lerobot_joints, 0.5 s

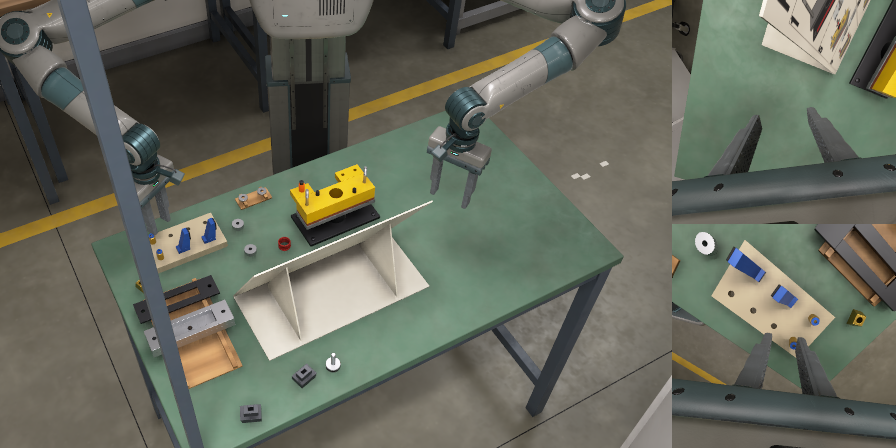R joints 58 70 -89 119 -114 71 1, 432 -394 85, -1 1 -100, 80 -61 -1, 36. L joints 92 55 -113 123 79 -71 -148, 490 284 187, 0 0 -100, -61 -79 0, 68. Torso joints 897. Base. Camera 1651 -117 1506, -64 8 -77, 10 100 2
{"right_j1.pos": 58.3, "right_j2.pos": 69.8, "right_j3.pos": -89.1, "right_j4.pos": 119.4, "right_j5.pos": -114.0, "right_j6.pos": 70.7, "right_j7.pos": 0.8, "right_grip.pos": 28, "left_j1.pos": 91.9, "left_j2.pos": 54.5, "left_j3.pos": -112.7, "left_j4.pos": 122.5, "left_j5.pos": 78.8, "left_j6.pos": -71.4, "left_j7.pos": -147.8, "left_grip.pos": 53, "t1.pos": 897.5, "forward.pos": 0.0, "left.pos": 0.0, "turn_left.pos": 0.0}

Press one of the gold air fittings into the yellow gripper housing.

{"right_j1.pos": 57.4, "right_j2.pos": 71.0, "right_j3.pos": -89.7, "right_j4.pos": 115.9, "right_j5.pos": -113.9, "right_j6.pos": 67.8, "right_j7.pos": -3.1, "right_grip.pos": 28, "left_j1.pos": 91.9, "left_j2.pos": 54.5, "left_j3.pos": -112.7, "left_j4.pos": 122.5, "left_j5.pos": 78.8, "left_j6.pos": -71.4, "left_j7.pos": -147.8, "left_grip.pos": 53, "t1.pos": 897.4, "forward.pos": 0.0, "left.pos": 0.0, "turn_left.pos": 0.0}
